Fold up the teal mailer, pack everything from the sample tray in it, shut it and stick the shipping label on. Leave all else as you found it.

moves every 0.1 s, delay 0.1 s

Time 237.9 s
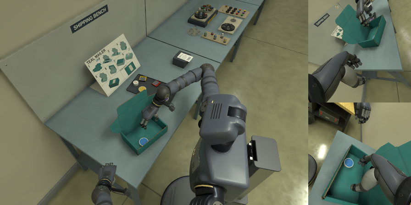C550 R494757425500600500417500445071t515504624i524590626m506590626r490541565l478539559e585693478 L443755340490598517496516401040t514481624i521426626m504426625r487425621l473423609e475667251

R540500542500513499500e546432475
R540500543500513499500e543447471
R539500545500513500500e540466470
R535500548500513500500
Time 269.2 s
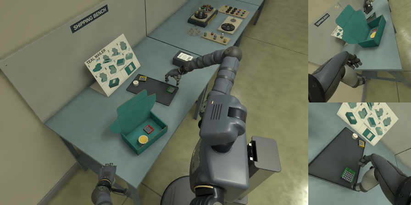C550 R529768516500600500418500557068t515506624i524588625m506588625r490540566l479539560e595666468 L443755340490598517497517401040t514481624i521426626m504426625r487425621l473423609e475667251

R495511499500506500500
R495515498500506500500
R496521498500507500500
R497525499500507500500
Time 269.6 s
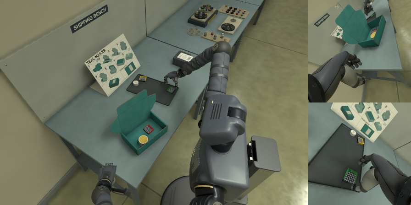C550 R527774516500600500424500565070t515504624i524589625m506589625r490540566l479539560e575660471 L443755339490598517497517401040t514481624i521426626m504426625r487425621l473423609e475667251

R499524500
R501519500
R501511500
hold
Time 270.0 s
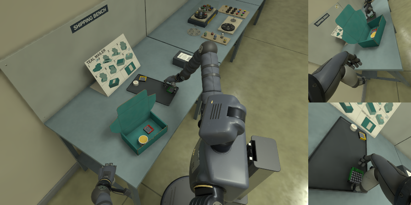C550 R526783516500600500427500568070t515504624i524589625m506589625r490540566l479539560e567665473 L443755340490598517497516401040t514481624i521426626m504426625r487425621l473423609e475667251

R501501499
Rt500504500i500496500m500496500
Rt500512500i500487500m500488500
Rt500512500
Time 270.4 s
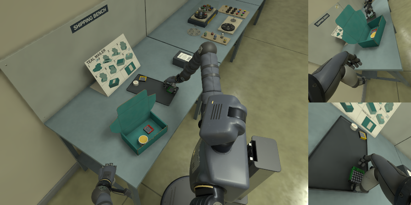C550 R526784516500600500427499568066t515506624i524586625m506588625r490540566l479539560e567665473 L443755340490598517497517401040t514481624i521426626m504426625r487425621l473423609e475667251

Rt500505500i500495500m500494500
Rt500503500i500498500m500496500
Rt501511499i499494500m500494499r500500499l500500499
Rt502527495i499486498m500487497r500500497l500500498
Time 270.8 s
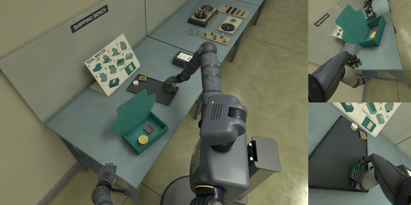C550 R526784516500600500427500568050t515513624i524577625m506579625r490540566l479539560e567665473 L443755339490598517497517401040t514481624i521426626m504426625r487425621l473423609e475667251

Rt504541488i498481495m500481494l501500497
R500500500t503535490i498483496m500483495r500500497
R500491500t502532491i498483496m499483495r500500497l501501497
R500479500t502527494i499485498m499486497r500500497
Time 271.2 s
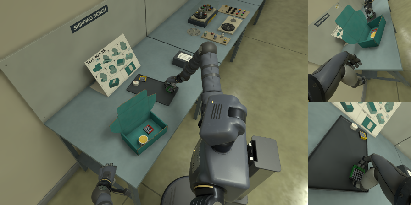C550 R526783515500600500427500568045t515516624i523575625m507577625r490540563l479539556e568664473 L443755340490598517497517401040t514481624i521426626m504426625r487425621l473423609e475667251

R500467500t501520497i499489499m500489498r500500497l500500498
R500462499t500511499i500493499m500493499r500500497l500500498
R500474500t499503500i500497500m500497500l500500498
Rt499503500i500498500m500498500r500501499l500501499
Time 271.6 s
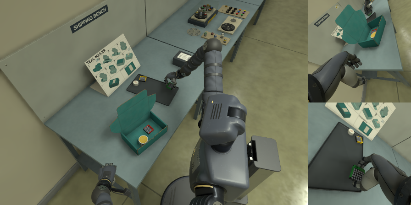C550 R526769515500600501427499568047t515514625i524575626m506577625r490540559l479540553e574655468 L443755339490598517497517401040t514481624i521426626m504426625r487425621l473423609e475667251

R500500501r500502501l500501501
Rt501509499i500497499m500497499
R500499499t501514498i499495498m500494498
R501490491t502518497i499493498m500492498r499501498l500500499
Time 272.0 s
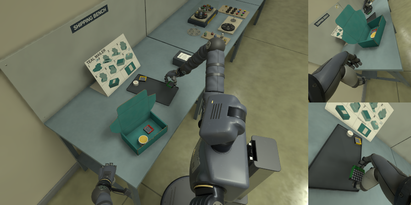C550 R526769516500600500427500568048t514514625i524575626m506577626r490541559l479541554e575655467 L443755340490598517497516401040t514481624i521426626m504426625r487425621l473423609e475667251

R503481482t501519497i499491499m500491498l500501498
R504477472500496500500t501520497i499490499m499490498r500501498
R505477465500490500500t501519497r500501498l500501498
R504483464500485500500t501517498i499491499m499491498
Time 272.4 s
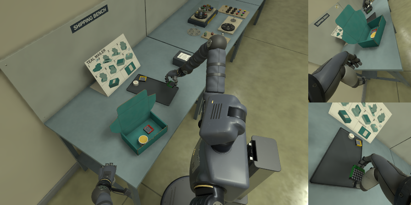C550 R527761506500600500424499565046t515515624i524575626m506577625r490543557l478542552e578645460 L443755340490598517497517401040t514481624i521426626m504426625r487425621l473423609e475667251

R504492465499483500500t501515498i499492499m500492498
R502498466499482499500t501514498i500493499m500493498
R500500466499482499500t501512499i500494499m500494499e553526498
R498501465500482500500t500511499i500495499m500495499e545528498
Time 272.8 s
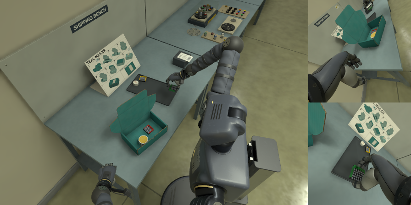C550 R529757491500600500410500543047t515514624i524575626m506577625r490543556l478542551e600651457 L443755340490598517496517401040t514481624i521426626m504426625r487425621l473423609e475667251

R497501463500482500500t500510499e536527498
R497500463500482500500e527522497
R496500463499482500500t501512499
R495500463499483500500t501513498i499494499
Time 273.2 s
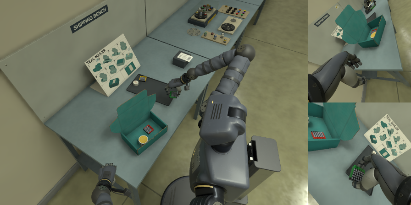C550 R528757475500600501401500517047t515514625i524575625m506577625r490543556l478542551e612661456 L443755340490598517497517401040t514481624i521426626m504426625r487425621l473423609e475667251

R494500463499483500500m500494498
R490500463500482500500
R486500464500482500500t501514498
R483500467499483500500t501516498i499492499m500493499
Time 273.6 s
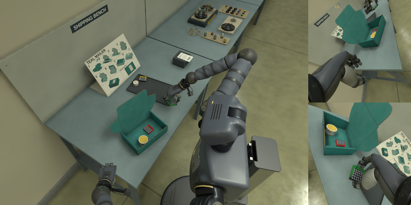C550 R524757459500600501401500490047t515514624i524575625m506577625r490543556l478542551e612665458 L443755340490598517497517401040t514481624i521426626m504426625r487425621l473423609e475667251

R479500469499483500500t501517498m500492499
R476500471500482500500
R475500472500482500500t501516498
R475500473499483500500t500514498i500493499m500493498
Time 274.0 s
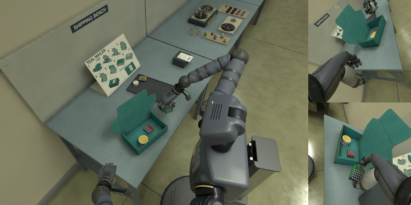C550 R514757445500600501407500463047t515515624i524575626m506577626r490543556l478542551e604674467 L443755340490598517497516401040t514481624i521426626m504426625r487425621l473423609e475667251

R474500474499483500500t500512499i500494499
R473500476500482500500t500511499m499494499
R471501477500483500500t500510499i499495499m499495499
R466507479500488501500t500511499
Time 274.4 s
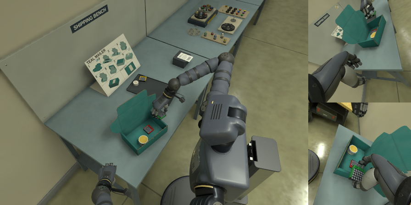C550 R502757434500600500420500440047t515514624i524575626m506577626r490543556l478542551e590690477 L443755340490598517497516401040t514481624i521426626m504426625r487425621l473423609e475667251

R462515482500493501500t501513498
R468527487500497500500t501514498i500494499m500494498
R480537492t501515498i500493499m500493498
R491537497
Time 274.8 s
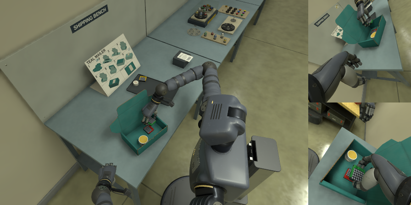C550 R488767428501600500426500432047t515514624i524575625m506577625r490543556l478542551e574708479 L443755340490598517497516401040t514481624i521426626m504426625r487425621l473423609e475667251

R498532499t501515498i499492499m500492498
R501524500
R501516500t500512499i499494499m500494499
R501509500t500505500i500498500m500498500
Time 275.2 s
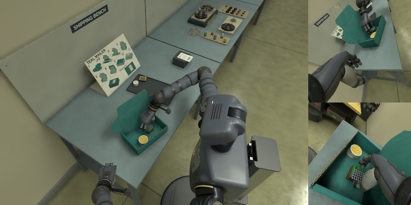C550 R486779427500600500426500433047t515514624i524575626m506577625r490543556l478542551e572713479 L443755340490598517496517401040t514481624i521426626m504426625r487425621l473423609e475667251

Rt500499500i500501500m500501500
Rt500498500i500502500m500502500
Rt500497500i500503500m500503500
Rt500496500i500504500m500504500
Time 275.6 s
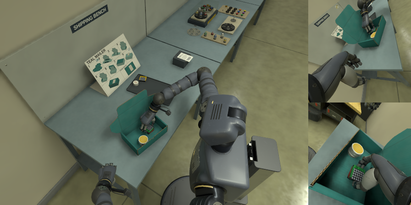C550 R487781427500600500426500433051t515512624i524577626m506579625r490543556l478542551e572713479 L443755340490598517497517401040t514481624i521426626m504426625r487425621l473423609e475667251

Ri500507500m500505500r500500503l500499501
Rr500499504l501498505
Rr500496505l500498504
Rr500498505l501499506
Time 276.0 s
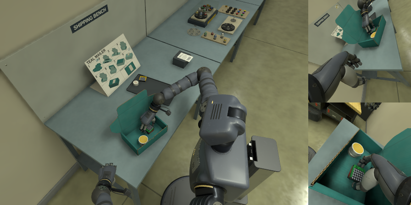C550 R487781427500600500426500433060t515509624i524584626m506584625r490542559l478540554e572713479 L443755340490598517497517401040t514481624i521426626m504426625r487425621l473423609e475667251

Rt500501500r500501504
Rr500501503l501499503
Rr500500502
Rl500500501
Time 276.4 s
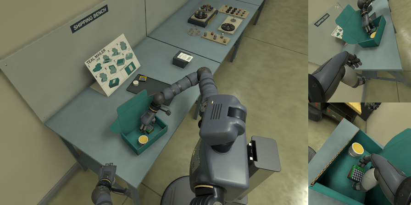C550 R487781427500600500426500433060t515509624i524584626m506584625r490541565l479539559e572713479 L443755340490598517497517401040t514481624i521426626m504426625r487425621l473423609e475667251

Rr500499501
R500498500t500497500i500503500m500503500
R499485500
R500469500m500502500
R508457501
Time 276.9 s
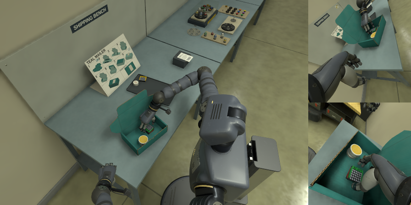C550 R486774427500600500426500433065t514507625i524587626m506587625r490540566l479539560e573711479 L443755340490598517497516401040t514481624i521426626m504426625r487425621l473423609e475667251

R517451503
R533462510500503500500
R547479519500507500500
R552491529499511499500e557434478
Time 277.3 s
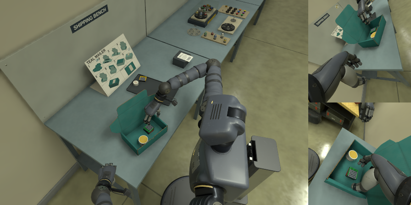C550 R500758432500600501423500436065t514507625i524587626m506587625r490540566l479539560e589690477 L443755340490598517497517401040t514481624i521426626m504426625r487425621l473423609e475667251

R549497538499514499500e553445470
R540500547500516500500e546465470
R531501553500515500500e537482475
R518500558500514499500e522497486
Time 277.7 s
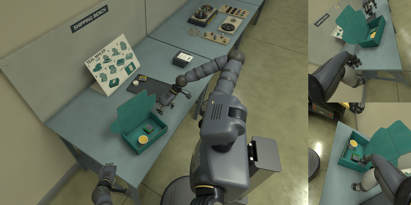C550 R518757451499600500410499455065t514507625i524587626m506587625r490540566l479539560e609673464 L443755339490598517497517401040t514481624i521426626m504426625r487425621l473423609e475667251

R505501561500513499500e507506497
R490501561501513500500
R479500559503513500500
R472500556504514500500
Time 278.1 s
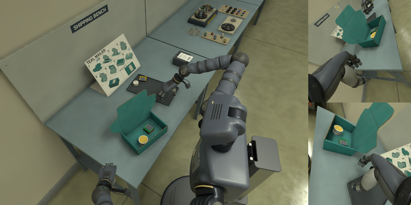C550 R516757478499600501403500474065t514507625i524587626m506587625r490540566l479539560e608677466 L443755340490598517497517401040t514481624i521426626m504426625r487425621l473423609e475667251

R467500553506515501500
R465500552507516501500
R464500552506517500500
R464500552506517500500
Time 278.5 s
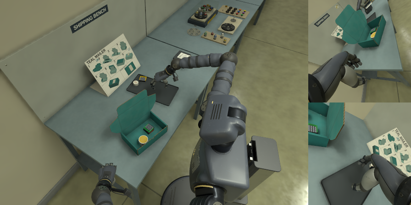C550 R502757502501600509400501498065t514507625i524587626m506587625r490540566l479539560e596683474 L443755340490598517497517401040t514481624i521426626m504426625r487425621l473423609e475667251

R463500552507518500500
R463500551507520500500
R462501551507520500500
R462506551507516499500
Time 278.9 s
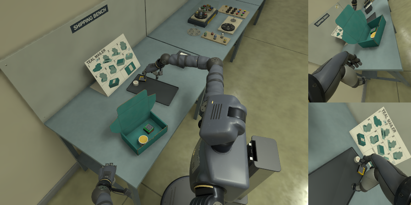C550 R487758525505599516404500526065t514507625i524587626m506587625r490540566l479539560e579701479 L443755340490598517497517401040t514481624i521426626m504426625r487425621l473423609e475667251

R463513548507511499500e441543499
R469520538506506499500
R477522526505502499500
R488515513504500499500
